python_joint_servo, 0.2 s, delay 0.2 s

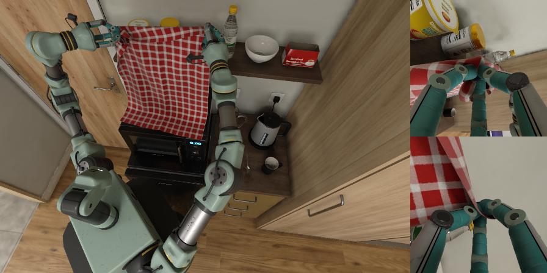R joints 122 -7 -97 47 26 9 127, 621 280 748, 42 88 22, 44 -41 80, 0, tips 0 -2 146, 8 4 149, -5 5 148. L joints 119 85 -42 105 -129 106 -7, 376 526 703, 99 1 -17, 17 14 98, 1, tips 0 6 147, 6 -7 148, -9 -5 147. Torso joints 489. Camera 174 -247 1173, 34 39 -86, 79 -62 3
right.servo_j([2.126, -0.127, -1.687, 0.827, 0.455, 0.155, 2.218])
right.gripper.move(0.000)
right.move_thumb(0.000, -0.002, 0.146)
right.move_index(0.008, 0.004, 0.149)
right.move_middle(-0.005, 0.005, 0.148)
left.servo_j([2.079, 1.475, -0.742, 1.830, -2.258, 1.856, -0.125])
left.gripper.move(0.001)
left.move_thumb(0.000, 0.006, 0.147)
left.move_index(0.006, -0.007, 0.148)
left.move_middle(-0.009, -0.005, 0.147)
torso.move(0.489)

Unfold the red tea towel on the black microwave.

right.servo_j([1.971, -0.065, -1.526, 1.012, 0.410, 0.002, 2.102])
right.gripper.move(0.055)
right.move_thumb(0.000, 0.027, 0.122)
right.move_index(-0.034, -0.020, 0.105)
right.move_middle(0.034, -0.020, 0.105)
left.servo_j([1.948, 1.667, -0.805, 1.990, -2.084, 1.561, 0.053])
left.gripper.move(0.049)
left.move_thumb(0.000, -0.027, 0.121)
left.move_index(-0.032, 0.018, 0.107)
left.move_middle(0.029, 0.017, 0.110)
